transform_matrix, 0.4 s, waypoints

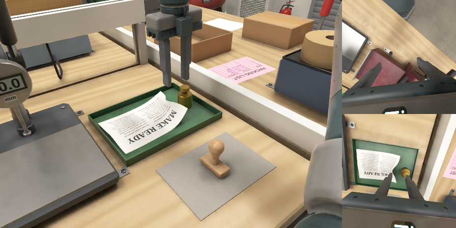R 312 -716 105, 0 0 -100, -69 -72 0, 47. L 678 -79 245, 0 0 -100, 0 100 0, 128. Camera 213 -121 409, 16 -81 -57, -98 -17 -3
right matrix: 0.722 -0.692 0.001 0.312 -0.692 -0.722 0.001 -0.716 0.000 -0.001 -1.000 0.105; gripper: 0.047
left matrix: -1.000 -0.001 -0.004 0.678 -0.001 1.000 0.002 -0.079 0.004 0.002 -1.000 0.245; gripper: 0.128

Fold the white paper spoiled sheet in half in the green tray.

right matrix: 0.722 -0.692 0.000 0.292 -0.692 -0.722 0.000 -0.738 0.000 0.000 -1.000 0.060
left matrix: -1.000 -0.001 -0.003 0.678 -0.001 1.000 0.003 -0.079 0.003 0.003 -1.000 0.245
